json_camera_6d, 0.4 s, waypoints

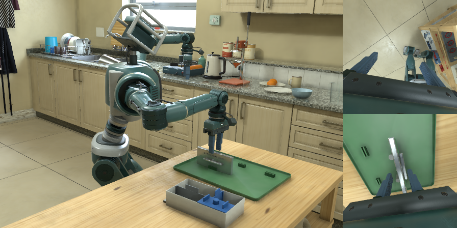R 174 138 1450, -3 96 26, -66 18 -73, 39. L 85 -217 2067, -3 96 26, 6 26 -96, 110. Base. Camera 599, 3 -96 -26
{"right": {"position": [0.174, 0.138, 1.450], "rotation": [0.748, 0.193, -0.634, -0.663, 0.180, -0.727], "gripper": 0.039}, "left": {"position": [0.085, -0.217, 2.067], "rotation": [0.998, 0.009, 0.069, 0.065, 0.263, -0.963], "gripper": 0.110}, "base": [0.000, 0.000, 0.000]}

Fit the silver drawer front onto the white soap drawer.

{"right": {"position": [0.173, 0.159, 1.455], "rotation": [0.744, 0.195, -0.639, -0.668, 0.179, -0.723], "gripper": 0.025}, "left": {"position": [0.085, -0.217, 2.067], "rotation": [0.998, 0.010, 0.070, 0.065, 0.263, -0.963], "gripper": 0.110}, "base": [0.000, 0.000, 0.000]}
